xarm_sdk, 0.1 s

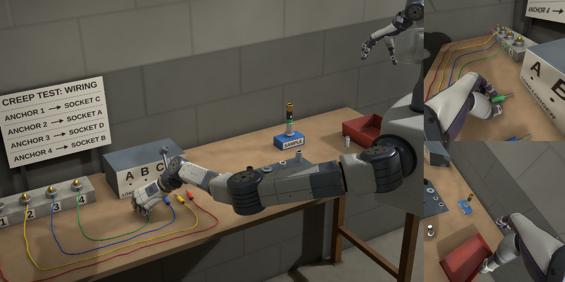R 368 -460 359, 0 0 -100, 100 0 0, 96, tips 15 -12 123, 21 106 124, 4 106 125, -13 107 122, -28 104 102. L 798 367 15, 46 -21 -86, -42 -91 0, 11, tips 16 -28 125, 15 -65 126, 6 -43 74, -10 -40 66, -21 -39 59. Base. Camera -373 1426 1022, 57 -69 -45, -79 -62 -4
right.set_servo_cartesian([367.7, -460.1, 359.2, 179.9, -0.1, 90.0])
right.set_gripper_position(850)
right.move_thumb(14.9, -12.0, 123.1)
right.move_index(21.1, 105.7, 124.2)
right.move_middle(3.9, 106.2, 125.3)
right.move_ring(-12.5, 106.7, 121.6)
right.move_little(-28.1, 104.4, 102.2)
left.set_servo_cartesian([797.6, 367.3, 14.7, 179.9, -30.3, -25.0])
left.set_gripper_position(102)
left.move_thumb(16.3, -27.9, 124.8)
left.move_index(15.3, -65.4, 125.7)
left.move_middle(6.1, -43.4, 74.3)
left.move_ring(-9.7, -40.4, 66.4)
left.move_little(-21.3, -39.4, 59.4)
base.move(0.0, 0.0, 0.0)

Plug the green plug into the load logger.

right.set_servo_cartesian([368.8, -459.4, 359.3, 180.0, 0.0, 90.0])
left.set_servo_cartesian([797.4, 368.1, 9.7, 180.0, -30.0, -25.0])
left.set_gripper_position(37)
left.move_thumb(15.0, -32.0, 124.8)
left.move_index(15.9, -59.3, 125.7)
left.move_middle(6.1, -43.4, 74.4)
left.move_ring(-9.7, -40.4, 66.5)
left.move_little(-21.2, -39.4, 59.5)
base.move(0.0, 0.3, 0.0)
